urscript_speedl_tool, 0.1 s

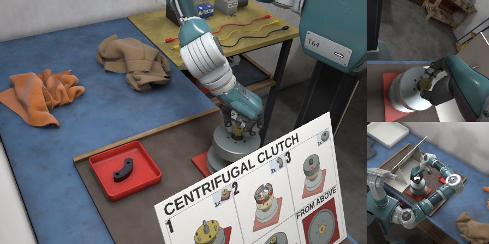R 168 584 654, -1 100 1, 99 1 -11, 21, tips 14 28 124, 24 64 125, 6 64 125, -10 41 57, -22 41 51. Base. Camera 743, 4 66 75, 100 -6 0

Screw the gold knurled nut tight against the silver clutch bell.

speedl(in_tool([0.000, 0.000, 0.000, -0.05, 0.04, 2.03]), a=5)
rq_move(240)
set_thumb([0.000, 0.000, 0.000])
set_index([0.000, 0.000, 0.000])
set_middle([0.000, 0.000, 0.000])
set_ring([0.000, 0.000, 0.000])
set_little([0.000, 0.000, 0.000])
set_base([0.000, 0.000, 0.00])
